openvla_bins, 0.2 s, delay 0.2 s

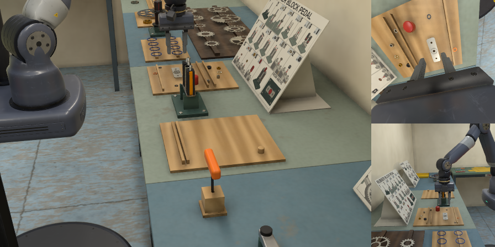R -30 -248 1536, 2 88 47, -99 8 -12, 41. Base. Camera 1456, -2 -88 -47

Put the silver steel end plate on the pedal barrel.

128 142 136 128 128 128 96 128 128 128
